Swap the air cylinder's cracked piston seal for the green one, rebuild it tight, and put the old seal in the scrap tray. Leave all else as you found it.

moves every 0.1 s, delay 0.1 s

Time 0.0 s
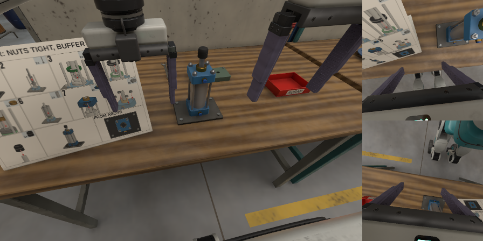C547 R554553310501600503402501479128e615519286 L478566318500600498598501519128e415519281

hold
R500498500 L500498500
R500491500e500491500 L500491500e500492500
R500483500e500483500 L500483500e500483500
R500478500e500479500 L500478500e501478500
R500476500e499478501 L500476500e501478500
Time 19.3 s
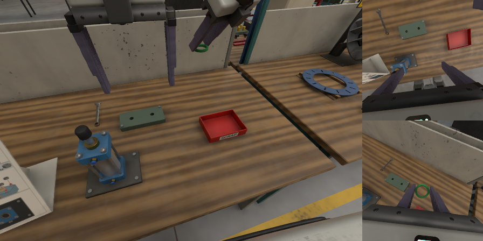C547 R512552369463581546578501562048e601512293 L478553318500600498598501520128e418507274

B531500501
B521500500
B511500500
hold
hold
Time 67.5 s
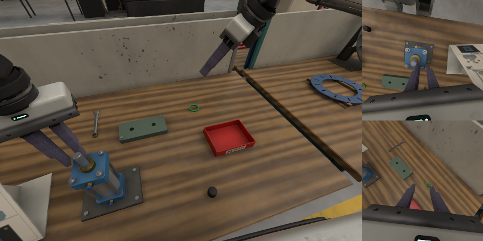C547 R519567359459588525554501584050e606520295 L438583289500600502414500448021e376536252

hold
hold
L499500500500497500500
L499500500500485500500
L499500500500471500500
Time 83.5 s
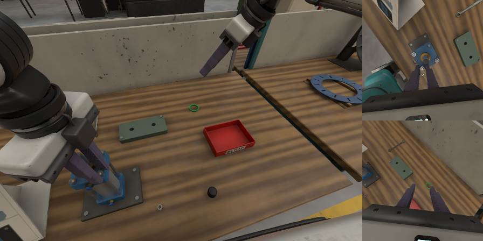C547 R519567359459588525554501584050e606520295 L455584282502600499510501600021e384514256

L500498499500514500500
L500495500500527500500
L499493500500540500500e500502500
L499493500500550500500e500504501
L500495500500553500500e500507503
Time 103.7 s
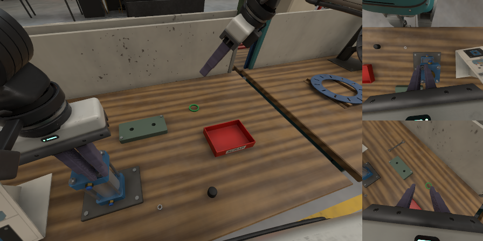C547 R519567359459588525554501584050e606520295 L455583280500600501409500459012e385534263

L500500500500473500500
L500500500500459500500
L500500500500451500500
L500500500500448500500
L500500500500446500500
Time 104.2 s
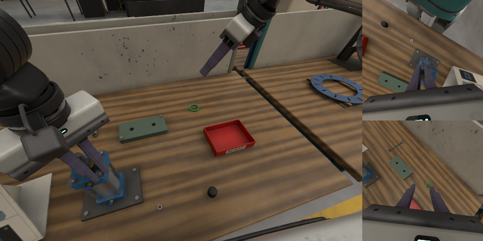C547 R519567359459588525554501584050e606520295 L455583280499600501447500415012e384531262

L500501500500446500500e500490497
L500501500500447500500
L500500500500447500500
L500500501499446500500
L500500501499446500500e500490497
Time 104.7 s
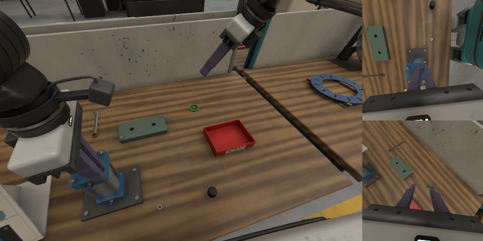C547 R519567359459588525554501584050e606520295 L456583280499600500545501411012e383527260

L500500501500447500500
L500500501500447500500
L500500501500446500500
L500500501500446500500e500489496
L500500501500447500500
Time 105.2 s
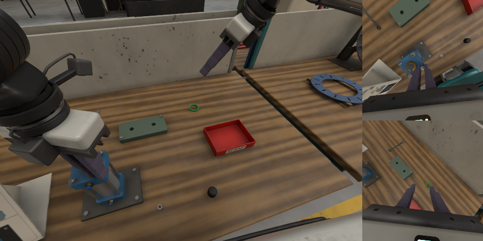C547 R519567359459588525554501584050e606520295 L456583281500600498600500492012e383522259

L500500501500447500500
L500500501500446500500
L499500501500446501500
L499500501500448500500e502489496
L499500501500456500500
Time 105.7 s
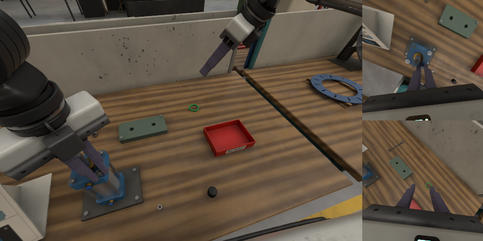C547 R519567359459588525554501584050e606520295 L456583282501600498558501581012e384517257

L499500501500466501500
L499500501500481501500
hold
hold
L499500501501500500514
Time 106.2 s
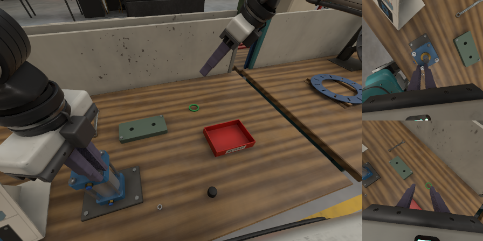C547 R519567359459588525554501584050e606520295 L455583282502600499510501600012e384514256

L499500501501500500509
hold
hold
hold
hold
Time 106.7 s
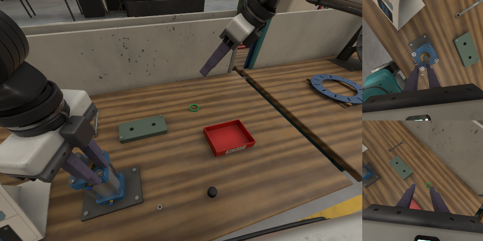C547 R519567359459588525554501584050e606520295 L455583282502600500509500600021e384514256

L500500499500503500500
L500498500500514500500
L500497500500528500500
L500495500500540500500
L500494500500549500500e500504502
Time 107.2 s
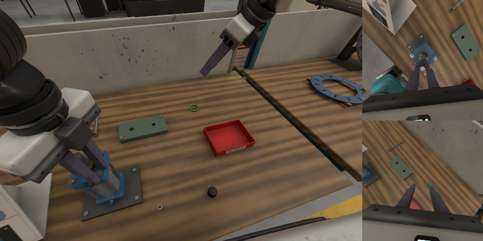C547 R519567359459588525554501584050e606520295 L455582282502600499531500595021e384515256

L500496500500553501500e501505504
L500499500500554501500e500508504
L500500500500553500500
L500499500500553500500
L500500500500554500500
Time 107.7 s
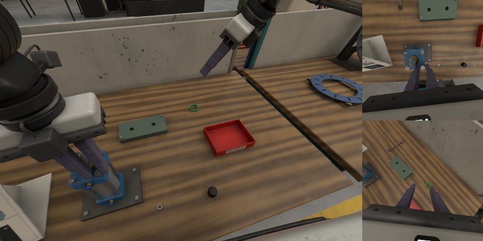C547 R519567359459588525554501584050e606520295 L456580281500600499596500526021e384519258

L501501500500554500500e501507504
L500501500500553501500
L500500500500553501500
L500500500500553500500
L500500500500553500500
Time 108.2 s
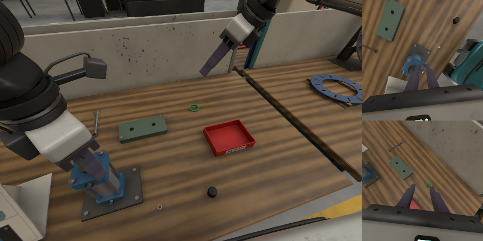C547 R519567359459588525554501584050e606520295 L456581280498600499572501431021e384524260

L500501500500554500500e501507503
L500501500500554500500
L500500500500553500500
L500501500500553500500
L500503501500553500500e500508502
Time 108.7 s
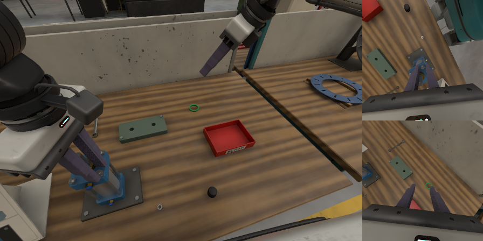C547 R519567359459588525554501584050e606520295 L455581280499600500478500402021e384530262

L500505500500552500500e498498498
L500505499501545500500e498496497
L500504499501534500479e499501499
L500503500500519500500
hold
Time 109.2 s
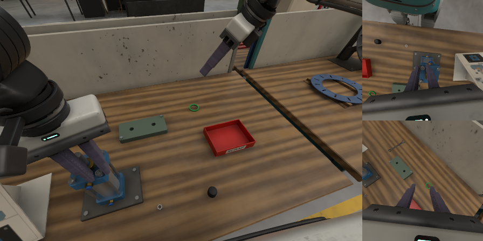C547 R519566359459588525554501584050e606520295 L455583280500600502411501454021e384531262

hold
hold
hold
L500500500500498500500
L500500500500487500500
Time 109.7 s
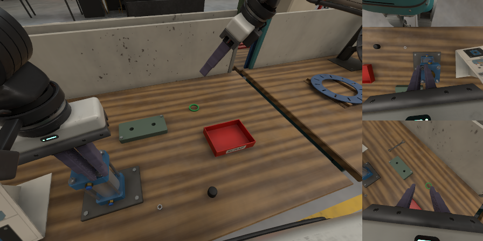C547 R519567359459588525554501584050e606520295 L455583280500600502409500459012e384531262

L500500500500473500500
L500500500500461500500
L500500500500452500500
L500500500500449500500e499491497
L500500500500449500500
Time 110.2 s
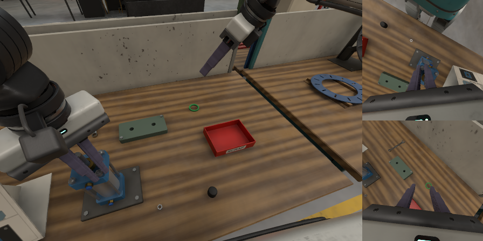C547 R519567359459588525554501584050e606520295 L455583280499600501446500416012e384530262

L500500500500448500500
L500500501500448500500
L500500501500448500500e500490497
L500500501500448500500
L500500501500448500500
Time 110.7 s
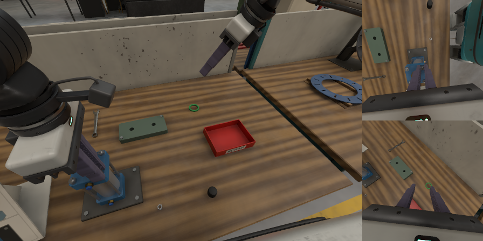C547 R519567359459588525554501584050e606520295 L456583280499600500541500409012e384525260

L500500501500448500500
L500500501500448500500e500489496
L500500501500448500500
L500500501500449500500
L499500501500450500500
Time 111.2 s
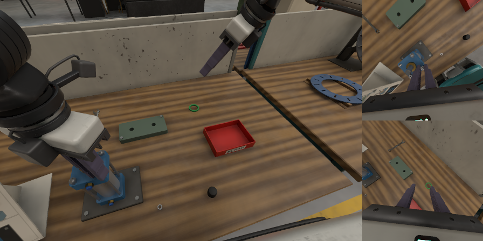C547 R519567359459588525554501584050e606520295 L456583281499600498599500485012e383520258

L499500501500457500500
L499500501500467500515e502492497
L499500501500481500509
hold
hold
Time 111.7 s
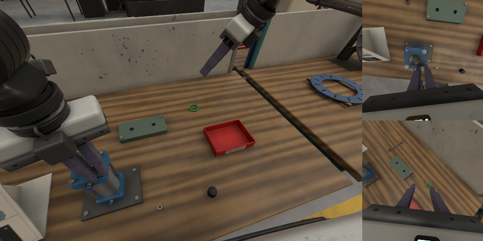C547 R519567359459588525554501584050e606520295 L456583281501600498586500552012e384517257

hold
hold
L501499500500501500500
L500495500500505500500
L500492500500513500500
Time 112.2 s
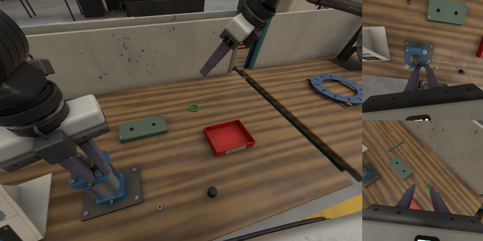C547 R519567359459588525554501584050e606520295 L456583282501600498586500552021e384517257

L500494500500528500500
L500498500500542500500
L500500500500549500500
L500500500500550500500e500506503
L500500500501550500500
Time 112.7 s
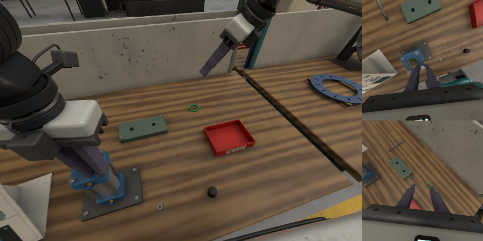C547 R519567359459588525554501584050e606520295 L456580281500600498600500494021e384519258

L500500500501550500500
L500500500500550501500
L500500500500550501500
L500500500500550500500e500506502
L500501499500547500500
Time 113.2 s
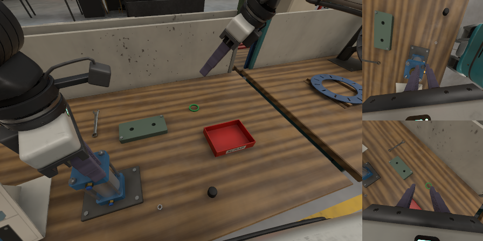C547 R519567359459588525554501584050e606520295 L456580280498600500552500415021e384524260

L500504500500533500500
L500508500500518500479
L500506500500507500500
hold
hold
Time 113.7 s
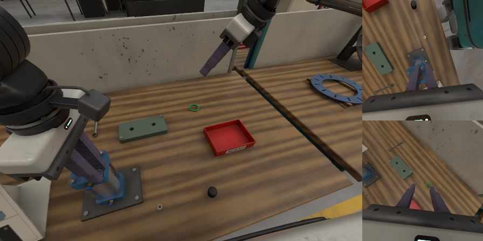C547 R519567359459588525554501584050e606520295 L456583280499600500502500400013e384527261

L500501500500498500500
L500501500500487500500
L500501500500473500500
L500501500500460500500
L500501500500452500500e499490496
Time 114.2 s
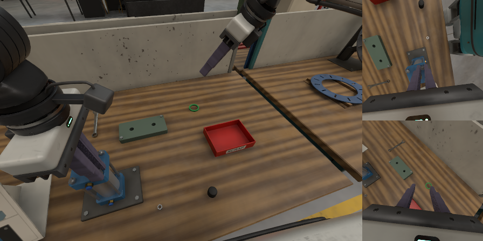C547 R519567359459588525554501584050e606520295 L456583280498600500522500403012e384527261

L500501501500449500500
L500501501500448500500
L500501501500448500500
L500501501500448500500
L500501501500448500500e500489496
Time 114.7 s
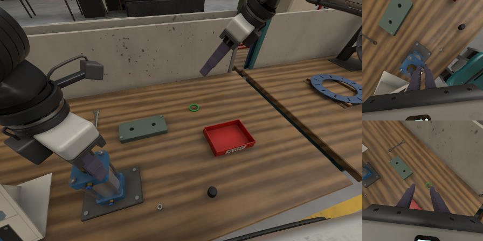C547 R519567359459588525554501584050e606520295 L456583281499600499593500462012e384522259

L500501501500448500500
L500501501500447500500
L500501501500447500500
L500501501500448500500e501490496
L500501501500450500500
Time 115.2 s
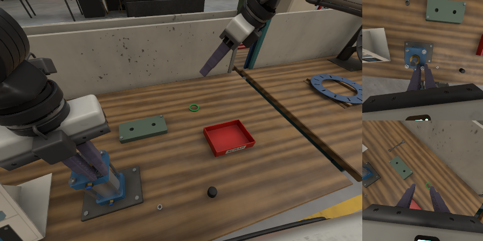C547 R519567359459588525554501584050e606520295 L456583282501600498582501558012e384517257

L499500501500457500500
L499499501500467500500
L499499501501482500500
L499499501501494500500
hold
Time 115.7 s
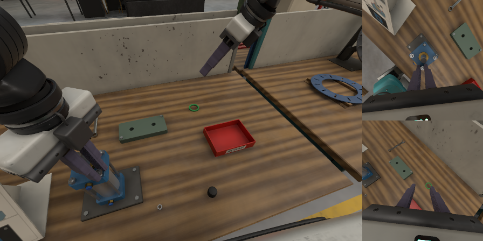C547 R519567359459588525554501584050e606520295 L455582282502600499526501597012e384514256

hold
L499492501
L500484501500502501500
L506475500500508501500
L514472499500516500500
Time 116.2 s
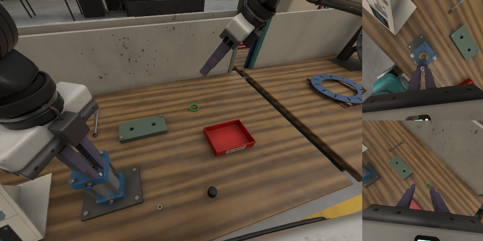C547 R519567359459588525554501584050e606520295 L455579282501600499525500597012e385512255

L524487498500529500500e518491515
L533507497500540500500e525499526
L538526497500547500500e529512534
L539540497500550500500e531521536
L539546497500550499500e534525534
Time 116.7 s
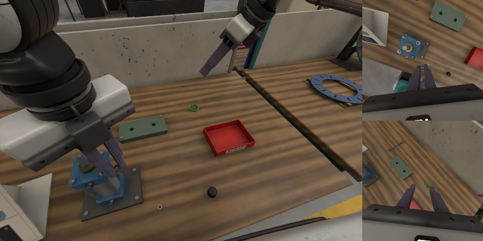C547 R519567359459588525554501584050e606520295 L470577281500600499576501565012e396511266

L541548498500550499500
L542549499500550499500
L541549499500549499500
L539548499501547499500
L535546499501542499500e538526513
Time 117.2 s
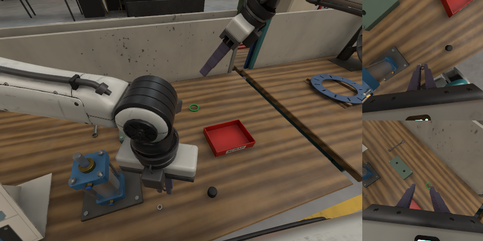C547 R519567359460588525554501584050e606520294 L493604279498600498597501474012e418527284

L525543499501530499500
L514539499501518499500
L506528500500509499500
L502517501
L500509501
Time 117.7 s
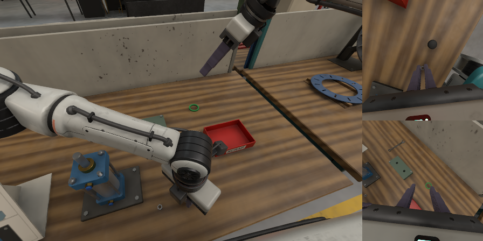C547 R519567359459588525554501584050e606520295 L505625277498600499572500431012e432540288

L499505500
hold
hold
L500500500500500500500
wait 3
L500500500500500500514
L500500500500500500511
hold
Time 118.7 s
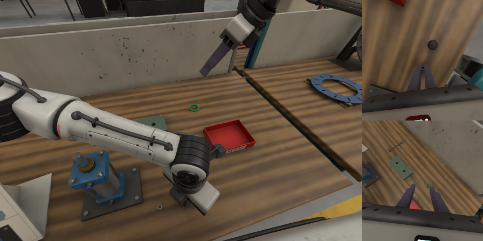C547 R519567359459588525554501584050e606520295 L505627278499600499572500430012e432541288

hold
hold
hold
L500497500
L500491499
L497480498500501500500
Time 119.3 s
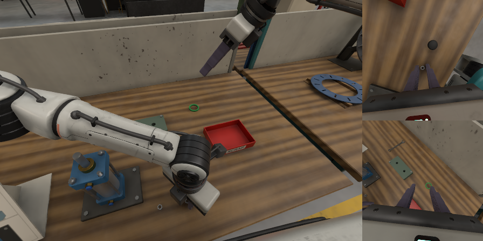C547 R519567359459588525554501584050e606520295 L505626278499600499572500430023e432541288

L493464498500507500500
L485453499500518500503
L474449499500533501500
L465451499500545501500
L462456500499552500500
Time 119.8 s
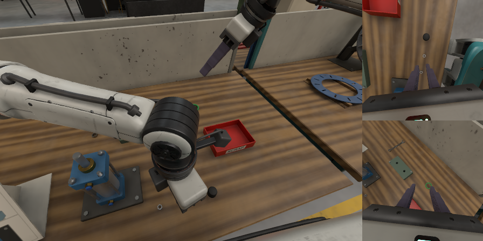C547 R519567359459588525554501584050e606520295 L496604276499600501542501409026e423530286

L462459500499554501496
L462460500500554501500e464488480
L461460501500554501500
L460461501500554501506
L459466500500554501500
